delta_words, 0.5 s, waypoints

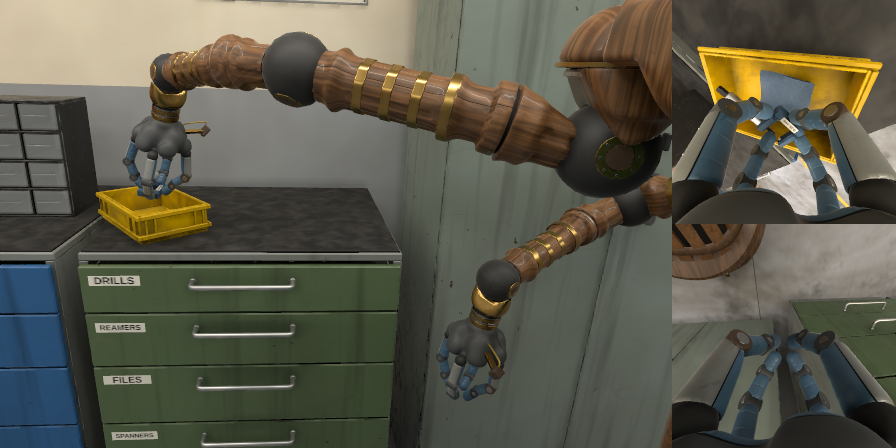R 293 664 874, -13 99 11, -74 -17 65, 20, tips 0 -20 179, 20 0 179, 0 20 179, -19 0 179. L -430 284 1113, -28 94 22, 96 27 5, 35, tips 0 24 177, 34 0 178, 0 -31 178, -36 0 178. Camera 1344, 1 31 95, 100 -3 0

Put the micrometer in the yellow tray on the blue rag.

R right 0 tipaway 0 open 1i500500500m500500500r500500500 L down 54 away 4 tipnear 2 tipright 3 close 14t500485492i473501486m500524486r527501486
